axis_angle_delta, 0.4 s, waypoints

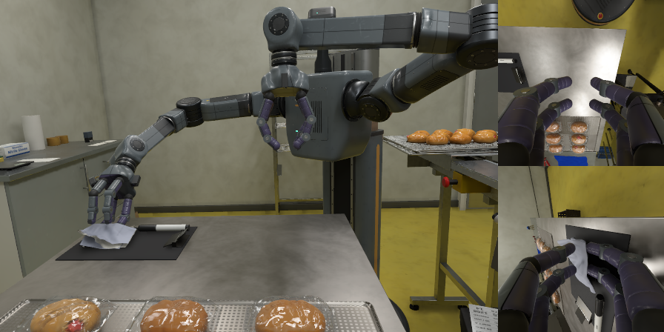R 842 -77 890, 58 58 -57, -40 -40 -82, 17, tips 22 -18 176, 22 18 176, -22 18 175, -22 -18 175. L 492 243 1073, 8 8 -99, -71 71 0, 30, tips 22 25 176, 22 -25 176, -22 -25 175, -22 25 175. Camera 1078 826 1192, -61 -76 -20, -77 63 -5

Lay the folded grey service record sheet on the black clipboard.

right position: -1.2 -1.2 0.5; gripper: 1.6; thumb: 0.0 0.0 0.0; index: 0.0 -0.1 0.0; middle: 0.0 0.0 0.0; ring: 0.0 0.1 0.0
left position: 0.0 0.0 0.0; gripper: 3.1; thumb: 0.0 0.0 0.0; index: 0.0 0.0 0.0; middle: 0.0 0.0 0.0; ring: 0.0 0.0 0.0
